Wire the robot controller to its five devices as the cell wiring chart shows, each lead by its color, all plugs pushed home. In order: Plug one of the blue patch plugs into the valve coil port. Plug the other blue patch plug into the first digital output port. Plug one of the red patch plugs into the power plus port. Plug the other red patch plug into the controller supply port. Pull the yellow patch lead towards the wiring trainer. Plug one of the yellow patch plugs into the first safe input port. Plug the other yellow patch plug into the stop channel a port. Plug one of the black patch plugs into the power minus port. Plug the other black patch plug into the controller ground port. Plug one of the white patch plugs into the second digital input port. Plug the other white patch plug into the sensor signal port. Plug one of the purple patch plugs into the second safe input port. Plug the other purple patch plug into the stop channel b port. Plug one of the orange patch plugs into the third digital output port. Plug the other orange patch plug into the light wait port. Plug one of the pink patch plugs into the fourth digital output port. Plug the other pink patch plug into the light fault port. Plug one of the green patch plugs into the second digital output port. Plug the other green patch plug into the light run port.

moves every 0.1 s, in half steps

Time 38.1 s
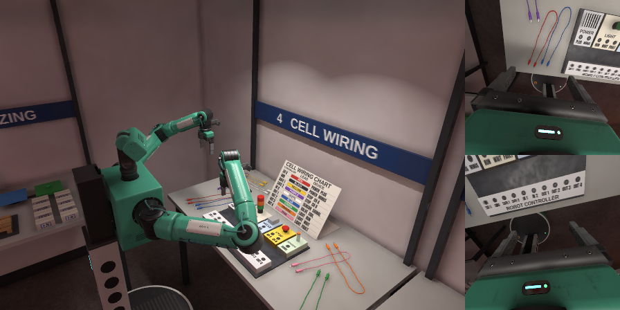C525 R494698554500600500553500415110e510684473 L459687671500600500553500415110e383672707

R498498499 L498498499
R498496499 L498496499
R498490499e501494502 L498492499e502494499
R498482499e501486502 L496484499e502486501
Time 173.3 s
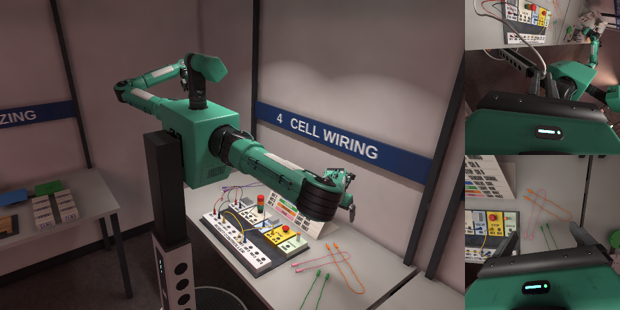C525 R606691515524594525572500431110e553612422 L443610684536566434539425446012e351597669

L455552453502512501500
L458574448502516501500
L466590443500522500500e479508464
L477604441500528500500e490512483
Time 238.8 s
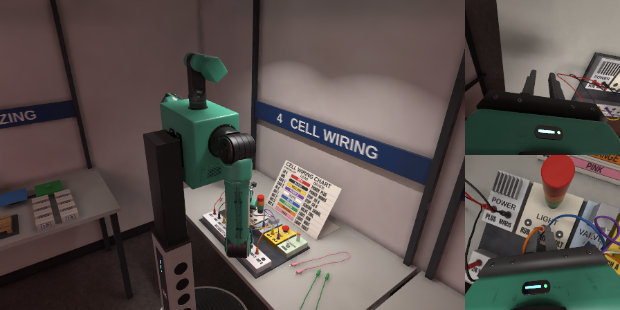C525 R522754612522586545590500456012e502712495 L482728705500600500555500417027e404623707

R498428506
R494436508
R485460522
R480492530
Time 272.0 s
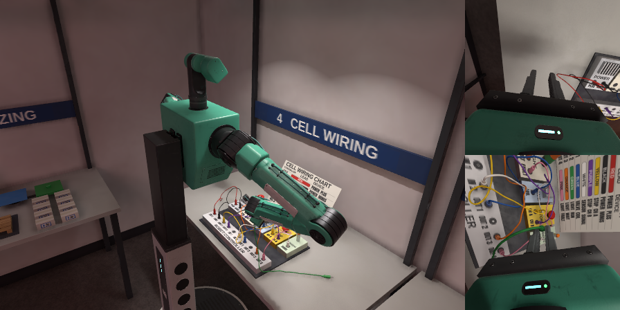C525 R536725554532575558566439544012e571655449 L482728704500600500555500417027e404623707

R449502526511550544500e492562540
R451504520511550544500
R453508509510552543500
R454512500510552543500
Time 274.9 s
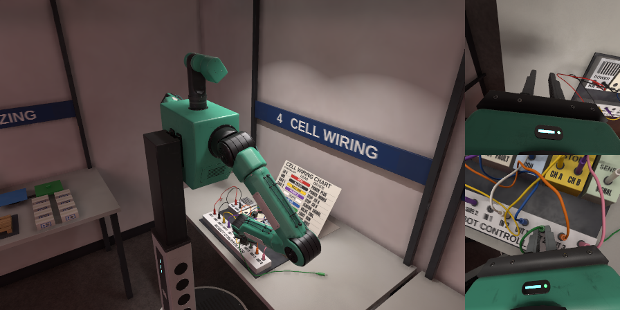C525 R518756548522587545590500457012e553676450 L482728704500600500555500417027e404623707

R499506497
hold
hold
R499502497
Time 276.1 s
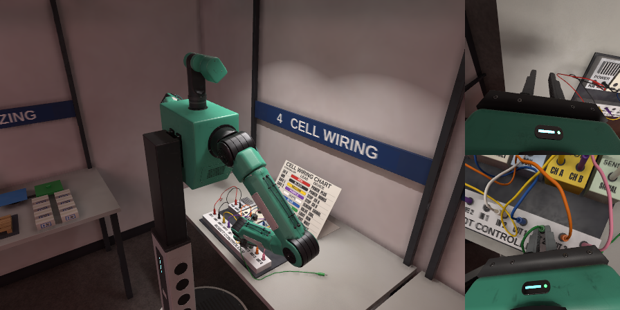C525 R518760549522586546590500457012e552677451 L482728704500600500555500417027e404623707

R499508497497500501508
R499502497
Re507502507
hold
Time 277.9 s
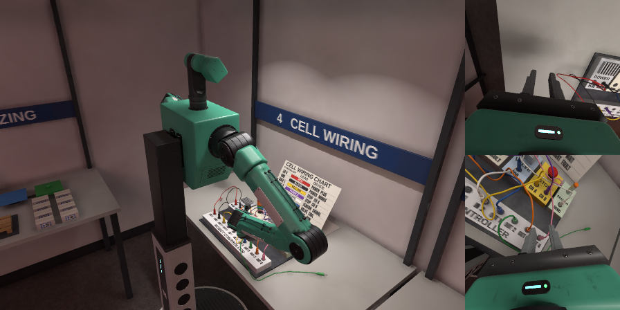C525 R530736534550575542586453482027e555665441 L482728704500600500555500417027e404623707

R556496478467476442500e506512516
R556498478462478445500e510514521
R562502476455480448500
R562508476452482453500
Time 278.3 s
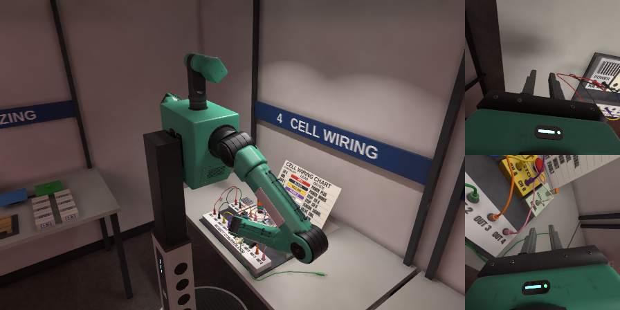C525 R543736529572561533560421514027e556667444 L482728704500600500555500417027e404623707

R562510476446482459500
R562512476440486464500
R563514478437488472500e521506526
R563518478435490478500e524502528
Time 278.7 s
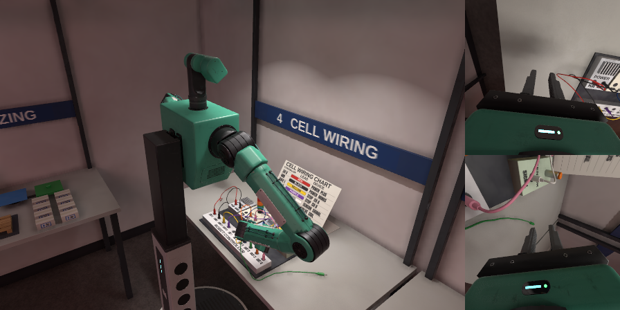C525 R557739525584551518535424555027e559669448 L482728704500600500555500417027e404623707

R566522477432490486500e524500528
R564528476431492492500
R563534478431494499500
R562538476433496503500
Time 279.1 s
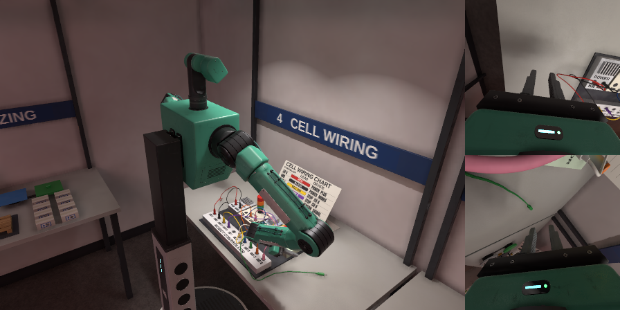C525 R571745520587550497525461588027e564669454 L482728704500600500555500417027e404623707

R559542480438496506500
R554544481448496509500
R549546485468498508500
R542546487485500504500
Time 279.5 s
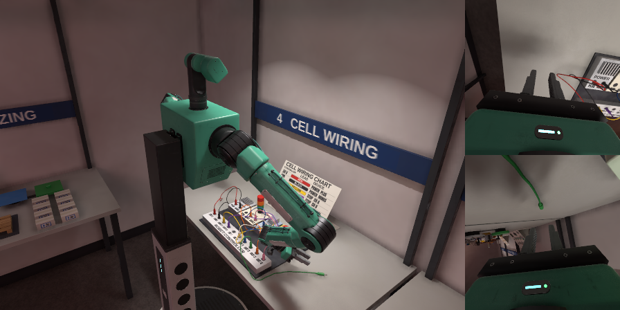C525 R582754516585550481524496597027e568671460 L482728704500600500555500417027e404623707

R529536493
R517522497e505504513
R507510497
hold
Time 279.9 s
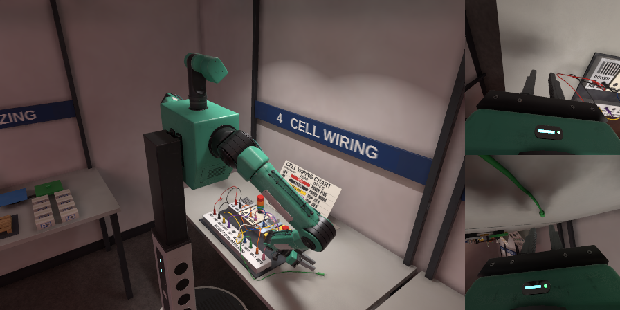C525 R588761515584550479524500597027e568672462 L482728704500600500555500417027e403623707

hold
hold
R517508497
R533518494500498500500
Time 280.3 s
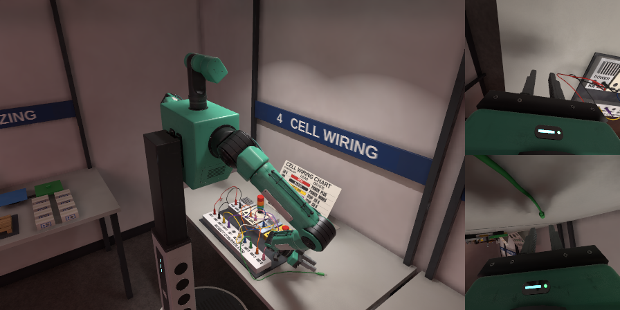C525 R591762515584550479524500597027e568672462 L482728704500600500555500417027e404623707

R536528493
R529532496500498500500
R517530497
R507524497
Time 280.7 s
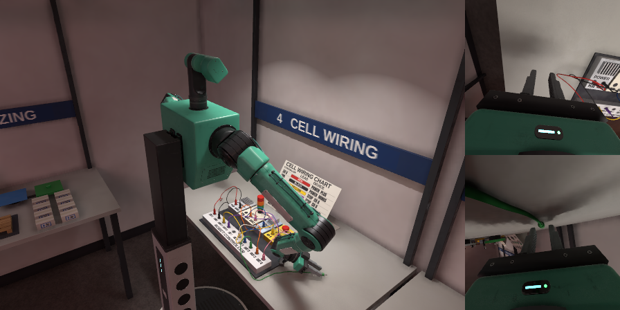C525 R596768514584550480523500597027e568673464 L482728704500600500555500417027e404623707

R501516498
R498510499500500500473
hold
hold
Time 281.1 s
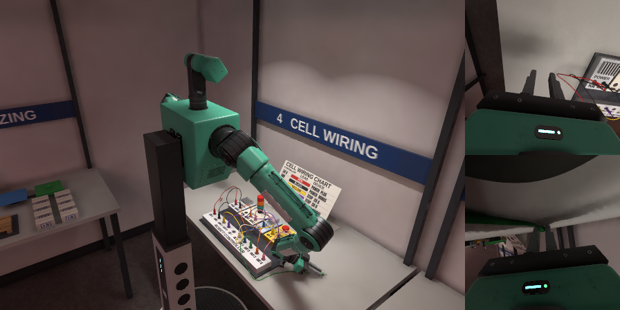C525 R596771514585550480523500597012e568674465 L482728704500600500555500417027e404623707

hold
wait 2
R497482498
R491458499
R484432506
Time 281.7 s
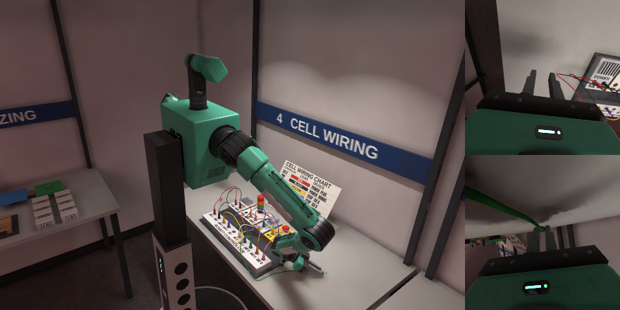C525 R596766514584550480523500597012e568672463 L482728704500600500555500417027e404623707

R471414514502500497500e513468480
R463398523510502492500e511472483
R454392529519504486500e505482486
R446392534528506480500
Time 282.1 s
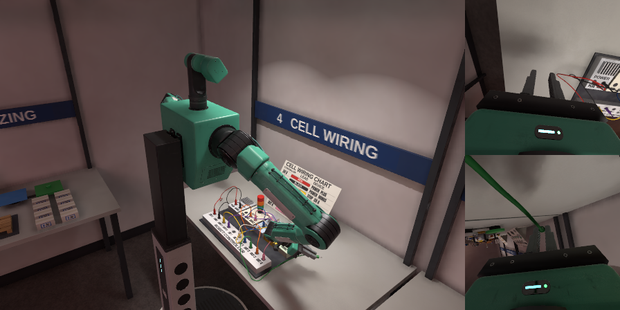C525 R588746519586548483524492597012e570666459 L482728704500600500555500417027e404623707

R443394539536506476500
R443406539538506475500
R440416542540504476500e470538502
R438420550545504477500e434562487
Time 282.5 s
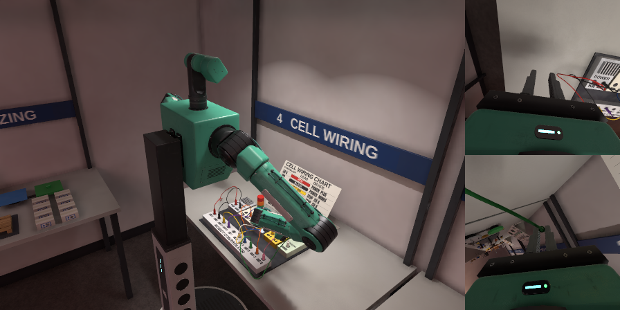C525 R576725528593537491524462590012e567670458 L482728704500600500555500417027e404623707

R430418554553504475500e407578483
R423422561559502477500e397582496
R419428571566500481500e391584508
R423442578567498490500e386580519
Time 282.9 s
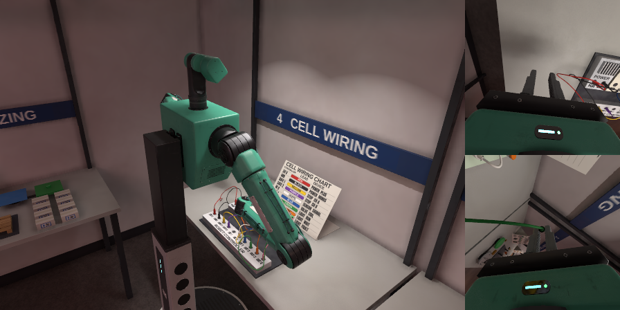C525 R560709542597524502517425564012e545687457 L482728704500600500555500417027e404623707

R428458582569498498500e380574528
R431474584568498510500e373564530
R434486583566496520500e372552532
R439496584562496530500e394542542
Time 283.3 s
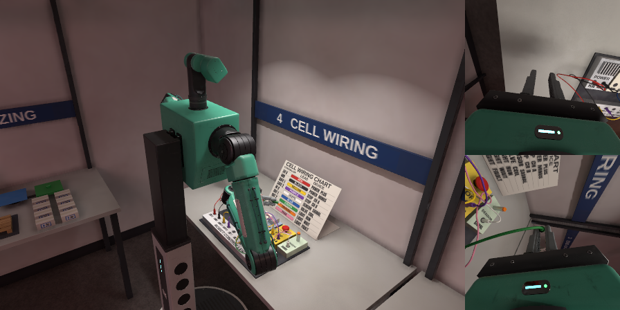C525 R545703561595526515523405521012e518702464 L482728705500600500555500417027e404623707

R444506583556498538500e431534552
R449516583551500546500e448530559
R451524580545500552500e452524557
R454532580540502558500e452520557
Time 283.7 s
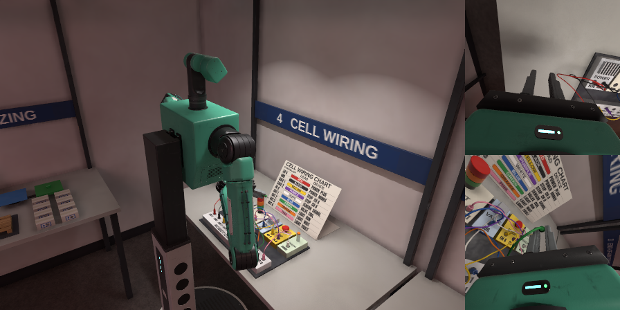C525 R534706579584547528552416485012e505708476 L482728705500600500555500417027e404623707

R454538580536504561500e453518560
R456542579531506562500
R459546579525506563500
R460552581521508565500
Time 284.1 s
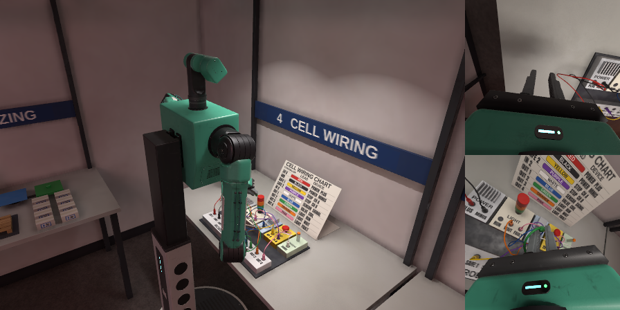C525 R525715597558571539581453466012e495711489 L482728704500600500555500417027e404623707

R463562584517510567500
R465574580513510559500
R464586575509508547500
R471590560504504529500
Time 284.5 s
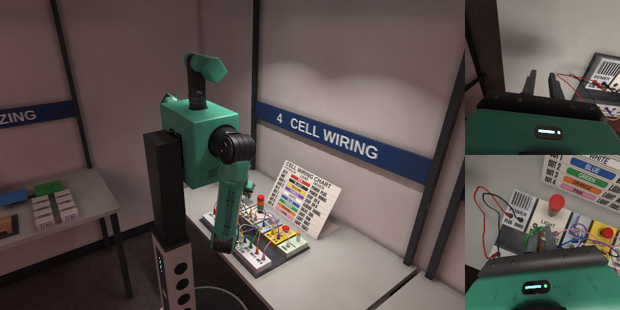C525 R518731615526586544590495456012e487712503 L482728705500600500555500417027e404623707

R481586543
R493578522502500501500
R498564503e511500495
R501550496
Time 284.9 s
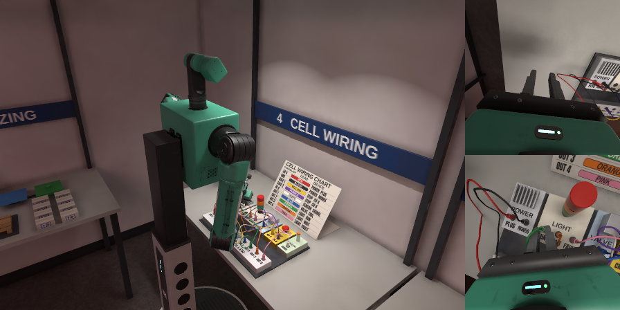C525 R515747622523586545590500456012e487712506 L482728705500600500555500417027e404623707

R501536496
R501520496
R499506497
R499502497
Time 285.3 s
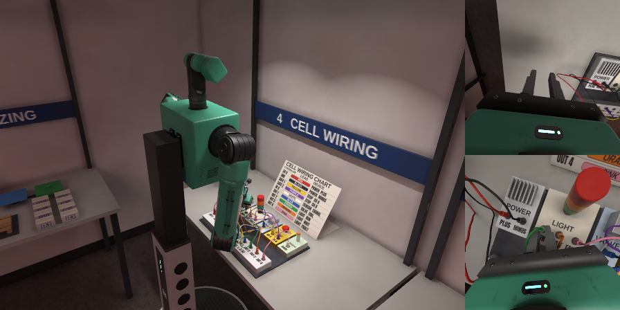C525 R516753622523586545590500456012e488712505 L482728705500600500555500417027e404623707

hold
hold
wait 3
R501498496
hold
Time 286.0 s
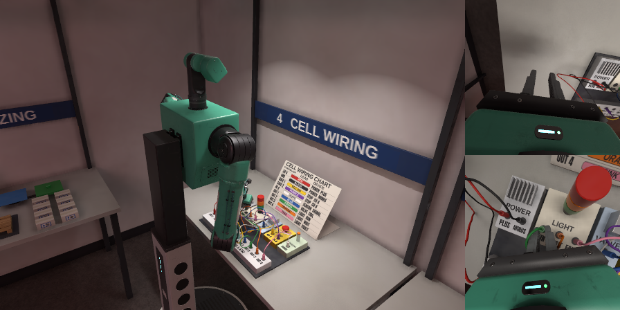C525 R516754621523586545590499456012e488712505 L482728705500600500555500417027e404623707

hold
hold
R498502499
R499506502
R499508502
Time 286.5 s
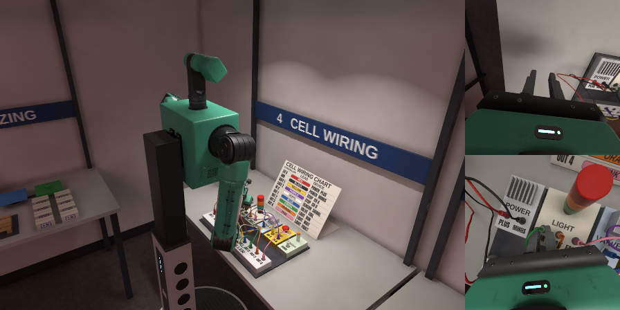C525 R516754622523586545590499456012e488712505 L482728704500600500555500417027e404623707

R500510500
R499510497
R499508497
hold
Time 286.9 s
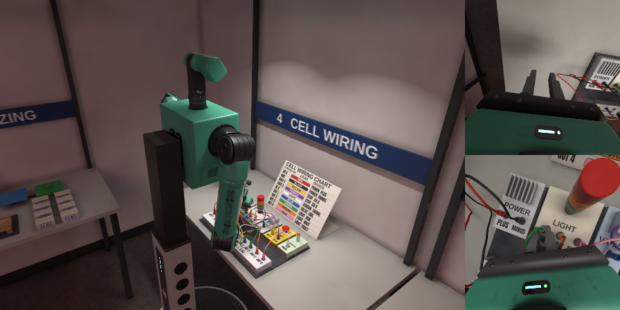C525 R516756622523586545590500456012e488712505 L482728705500600500555500417027e404623707

hold
hold
R501506496
R501512496
R499514497
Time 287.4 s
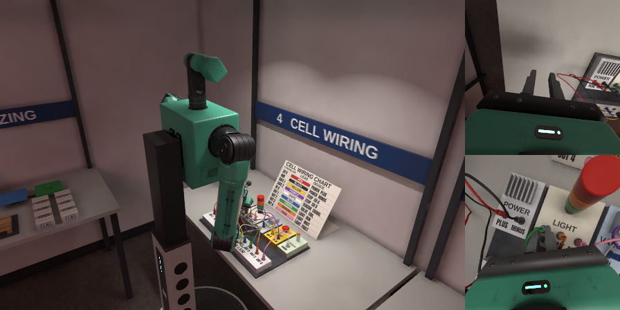C525 R516757622523586546590500456012e488712505 L482728705500600500555500417027e404623707

R501514498
R501516498
R502520497
hold
